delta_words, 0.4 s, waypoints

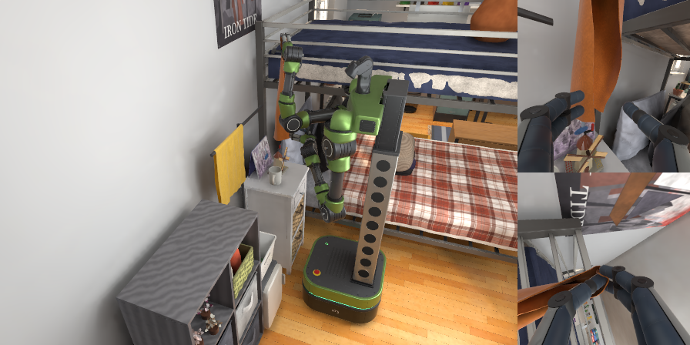R 118 416 1949, -12 -43 90, 6 -90 -42, 0, tips 0 -5 145, 12 3 147, -12 3 147. L 191 935 1888, -49 -2 87, 87 -1 49, 54, tips 0 36 146, 12 -35 147, -12 -35 147. Camera 1985, -2 54 84, 100 3 0

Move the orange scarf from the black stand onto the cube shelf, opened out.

R away 1t500532477i500473484m500473484 L left 21 up 1 away 37 tipnear 1 close 37t500485496i500514498m500513498
